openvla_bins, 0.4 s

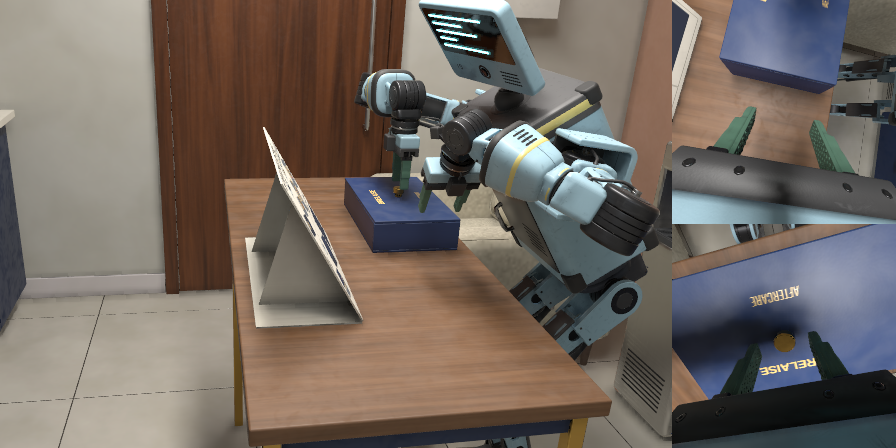R 158 -107 1640, -4 94 35, 19 35 -92, 59. L 219 -39 1401, -12 63 76, 98 -3 18, 67. Base. Camera 589, 4 -94 -35

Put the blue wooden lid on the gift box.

132 87 122 128 128 128 175 131 120 112 128 128 128 183 128 128 128
